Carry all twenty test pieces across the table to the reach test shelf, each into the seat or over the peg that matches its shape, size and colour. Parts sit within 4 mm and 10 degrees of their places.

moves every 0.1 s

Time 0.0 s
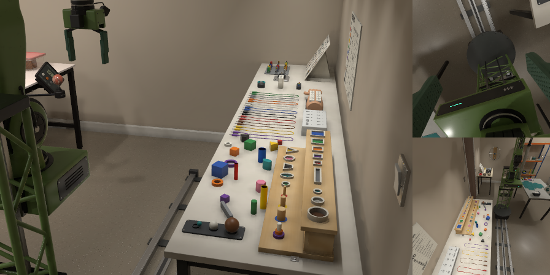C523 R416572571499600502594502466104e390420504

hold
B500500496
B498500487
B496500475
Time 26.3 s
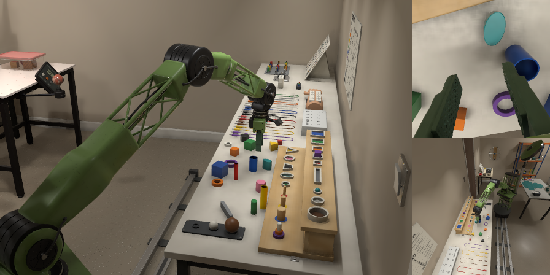C523 R557688671502600502478502403049e490580591

R492500487
R496501494
hold
hold
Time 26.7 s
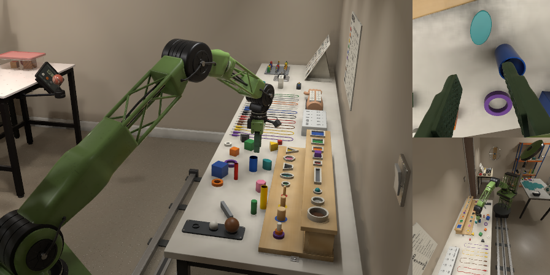C523 R555689668502600502478502403049e488576589

hold
R497500495
R494500490
R492499485500501500500
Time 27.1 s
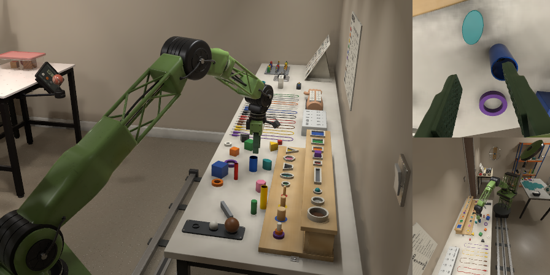C523 R554689665502600502477502403049e488573588

R491500483
R492499485
R495500490
R498500496
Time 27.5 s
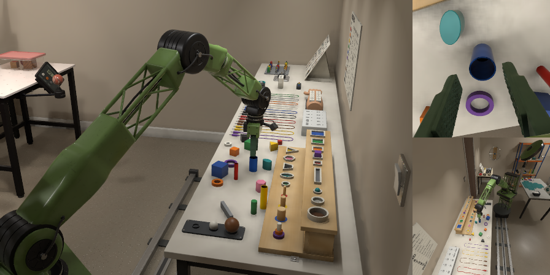C523 R551689660502600502477502403049e486568584

hold
hold
hold
R500510499
R500520499
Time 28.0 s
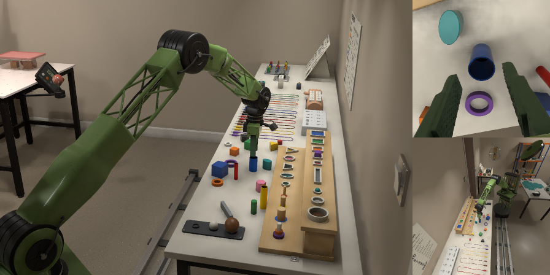C523 R551690660502600501477502403049e486568585

R500521500
R500516500
R500515500
R501515501
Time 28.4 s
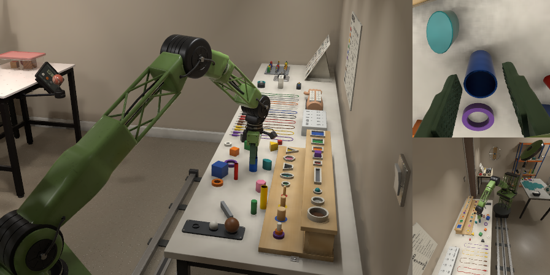C523 R551699660502600501477502403049e488572587

R501510501
R500507500
hold
hold
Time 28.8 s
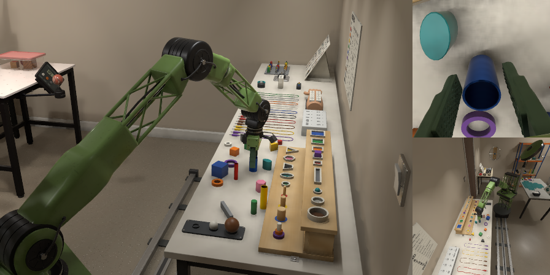C523 R551702660502600501477502403049e489574587

R500500500500500500476
hold
hold
hold
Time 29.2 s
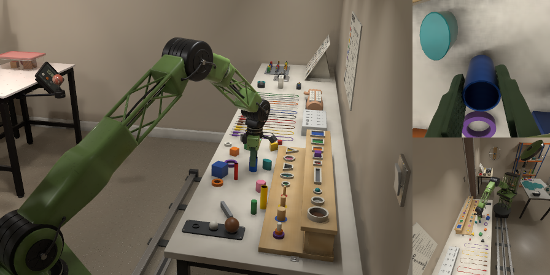C523 R551702660502600501477502403033e489574587

hold
hold
R500500500500500500491
hold
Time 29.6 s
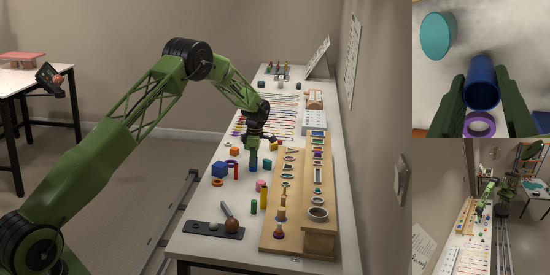C523 R551702660502600501477502403032e489574587

hold
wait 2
R500494499
R500487497
R502481485
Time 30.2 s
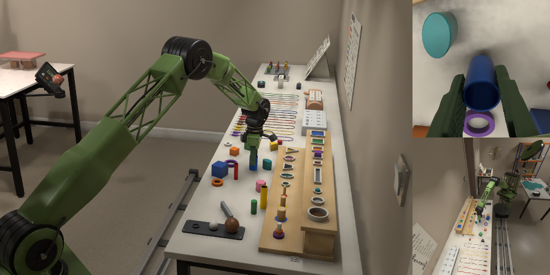C523 R551699659502600501477502403032e488573587

R504481472
R506481461
R506482455
R506483452
